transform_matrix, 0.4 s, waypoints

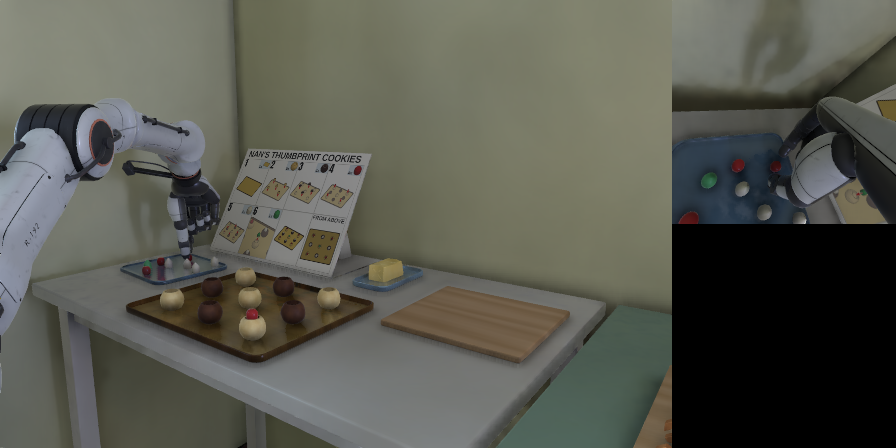R 755 453 40, 0 0 -100, 76 65 0, 16, tips 21 40 177, 22 93 178, 9 62 105, -14 57 94, -30 55 84. Base. Camera -85 -568 343, 81 56 -19, 57 -82 -1
matrix: -0.646 0.763 -0.005 0.755 0.763 0.646 0.000 0.453 0.003 -0.003 -1.000 0.040; gripper: 0.016; thumb: 0.021 0.040 0.177; index: 0.022 0.093 0.178; middle: 0.009 0.062 0.105; ring: -0.014 0.057 0.094; little: -0.030 0.055 0.084
base: 0.000 0.000 0.000

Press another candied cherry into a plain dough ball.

matrix: -0.646 0.764 -0.002 0.757 0.764 0.646 0.003 0.455 0.003 0.000 -1.000 0.030; gripper: 0.006; thumb: 0.021 0.046 0.177; index: 0.022 0.083 0.179; middle: 0.009 0.062 0.106; ring: -0.014 0.057 0.093; little: -0.030 0.055 0.085
